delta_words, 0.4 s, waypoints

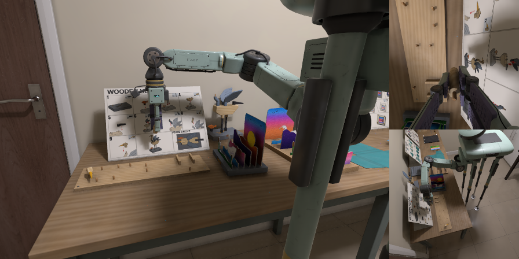R -142 226 743, 0 100 0, -28 0 96, 16. Base. Camera 364, 0 31 95, 100 -1 0

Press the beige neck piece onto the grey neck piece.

R right 98 up 58 away 88 ccw 2 close 8
